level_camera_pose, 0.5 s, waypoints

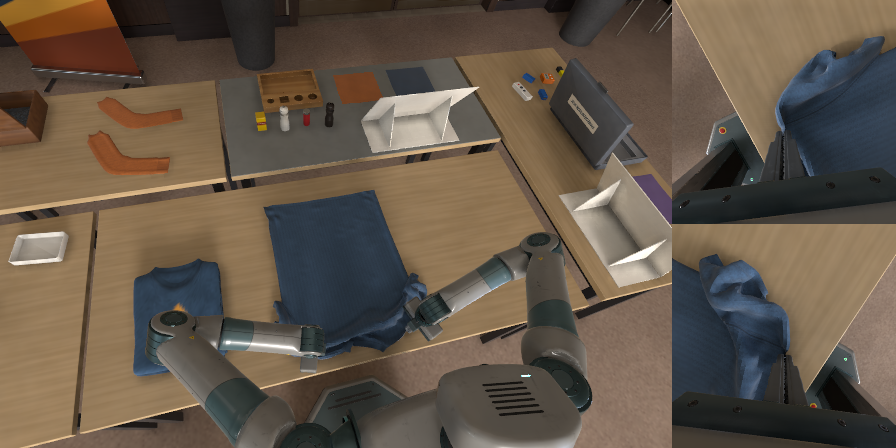R 346 1235 306, -2 100 3, 57 4 -82, 2. L 2 1234 210, 0 100 3, 5 -3 100, 3. Base. Camera 1253, 6 86 50, 100 -7 0
R586809326498600503557504418002 L500809303500600503505497600003 B500500500

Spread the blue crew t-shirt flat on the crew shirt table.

R585793329499600505538505408000 L499793307498600505489495599001
